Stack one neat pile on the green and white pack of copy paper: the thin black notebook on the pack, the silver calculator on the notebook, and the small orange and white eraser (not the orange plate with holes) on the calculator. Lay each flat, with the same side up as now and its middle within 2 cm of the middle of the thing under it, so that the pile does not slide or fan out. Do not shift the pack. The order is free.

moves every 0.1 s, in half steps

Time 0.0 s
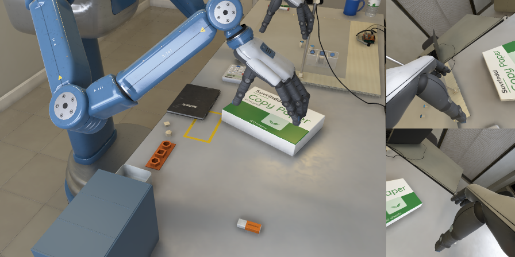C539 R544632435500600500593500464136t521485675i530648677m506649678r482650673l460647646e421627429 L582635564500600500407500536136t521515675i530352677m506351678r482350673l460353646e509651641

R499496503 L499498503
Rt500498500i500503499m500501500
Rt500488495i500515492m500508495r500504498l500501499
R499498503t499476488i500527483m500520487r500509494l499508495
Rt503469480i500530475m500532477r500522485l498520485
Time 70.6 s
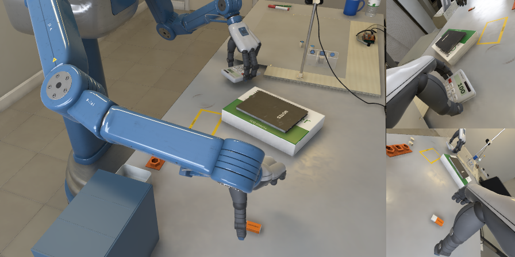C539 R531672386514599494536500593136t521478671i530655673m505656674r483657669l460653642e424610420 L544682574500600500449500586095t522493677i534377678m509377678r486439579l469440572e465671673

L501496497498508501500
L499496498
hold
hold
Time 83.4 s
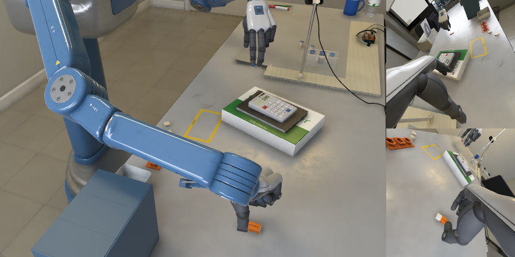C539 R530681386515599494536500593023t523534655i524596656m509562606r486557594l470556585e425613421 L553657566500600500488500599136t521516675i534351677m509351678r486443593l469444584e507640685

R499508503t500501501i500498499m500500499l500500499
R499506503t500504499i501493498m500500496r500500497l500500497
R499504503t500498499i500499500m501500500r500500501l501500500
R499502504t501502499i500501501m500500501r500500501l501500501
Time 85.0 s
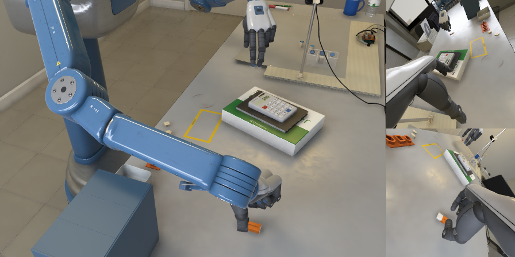C539 R530683386515599494536500593018t524539655i524594656m509562605r486557594l470556585e425614422 L553657566500600500488500599136t521516675i534351677m509351678r486443593l469444584e507640685

hold
hold
R501502502
R503506501
R503508501
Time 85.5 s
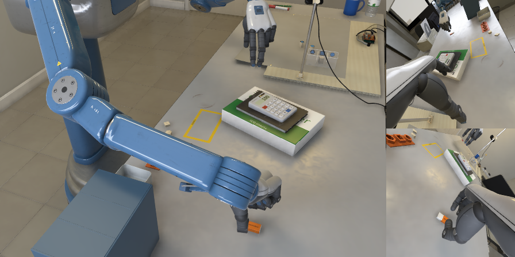C539 R531684386515599494536500593018t524539655i524594656m509562605r486557594l470556585e426614422 L553657566500600500488500599136t521516675i534351677m509351678r486443593l469444584e507640685

R503508503
R501508504
R501508502
R500506500
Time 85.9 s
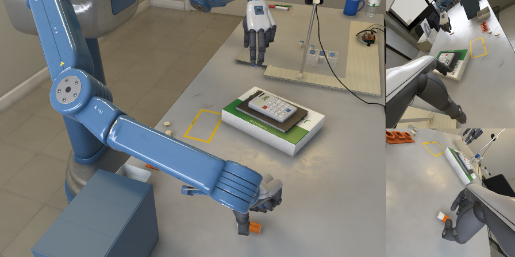C539 R531686386515599495536500593018t524539655i524594656m509562605r486557594l470556585e428614423 L553657566500600500488500599136t521516675i534351677m509351678r486443593l469444584e507640685

R500506500
R499508503
R499508504
R499508504
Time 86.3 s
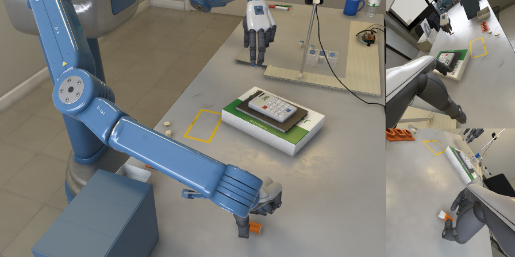C539 R532689386515599495536500593018t524539655i524594656m509562605r486557594l470556585e429615424 L553657566500600500488500599136t521516675i534351677m509351678r486443593l469444584e507640685

R499508503
R499508503
R499508503
R499506503
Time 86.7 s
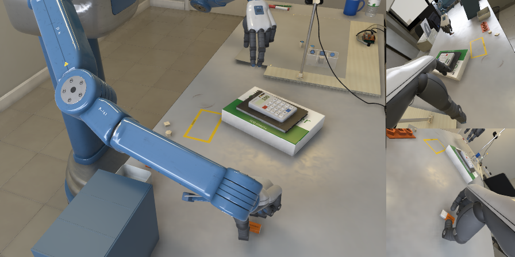C539 R532691386515599495536500593018t524539655i524594656m509562605r486557594l470556585e430615424 L553657566500600500488500599136t521516675i534351677m509351678r486443593l469444584e507640685

R499508503
R499508504
R499508504
R499504503
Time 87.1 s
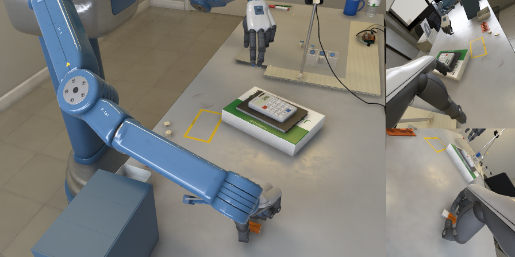C539 R532693386515599495536500593018t524539655i524594656m509562605r486557594l470556585e431616425 L553657566500600500488500599136t521516675i534351677m509351678r486443593l469444584e507640685

R498504501
hold
R499502503
hold
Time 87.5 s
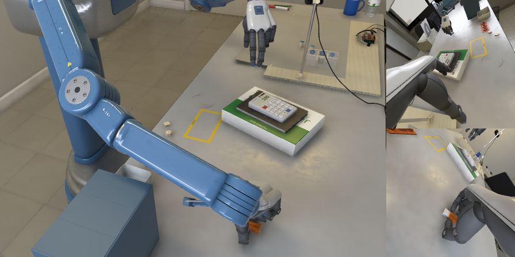C539 R532695386515599494536500593018t524539655i524594656m509562605r486557594l470556585e432616426 L553657566500600500488500599136t521516675i534351677m509351678r486443593l469444584e507640685

R497502505
R497500505
R497502505
R497496503
